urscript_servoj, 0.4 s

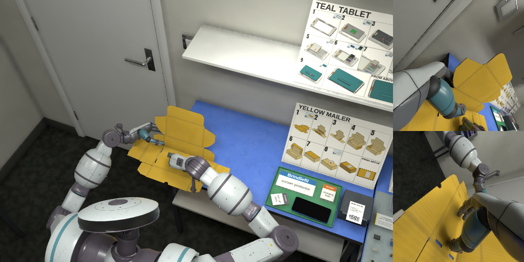R joints 91 39 -59 122 50 -60 -25, 703 29 824, 60 2 -80, 3 100 6, 70, tips 21 13 153, 30 104 155, 6 103 154. L joints 58 35 -9 104 88 -58 54, 776 159 872, -7 -99 -16, -97 3 24, 45, tips 21 -25 153, 30 -91 155, 6 -90 154. Torso joints 280. Base. Camera -277 -493 2487, 56 25 -79, 34 -94 -6
servoj([1.5809, 0.6725, -1.0328, 2.1365, 0.8760, -1.0544, -0.4360]) # right
rq_move(105) # right
set_thumb([0.021, 0.013, 0.153]) # right
set_index([0.030, 0.104, 0.155]) # right
set_middle([0.006, 0.103, 0.154]) # right
servoj([1.0194, 0.6121, -0.1624, 1.8091, 1.5324, -1.0049, 0.9388]) # left
rq_move(158) # left
set_thumb([0.021, -0.025, 0.153]) # left
set_index([0.030, -0.091, 0.155]) # left
set_middle([0.006, -0.090, 0.154]) # left
set_torso([0.280])
set_base([0.000, 0.000, 0.0000])

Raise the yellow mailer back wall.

servoj([1.5700, 0.6723, -1.0353, 2.1276, 0.8714, -1.0416, -0.4365]) # right
rq_move(137) # right
set_thumb([0.029, 0.018, 0.152]) # right
set_index([0.031, 0.103, 0.155]) # right
servoj([0.9608, 0.5673, -0.1039, 1.8093, 1.6189, -0.9622, 0.6694]) # left
rq_move(162) # left
set_index([0.030, -0.086, 0.154]) # left
set_middle([0.006, -0.091, 0.154]) # left
set_base([0.000, 0.000, -0.0003])
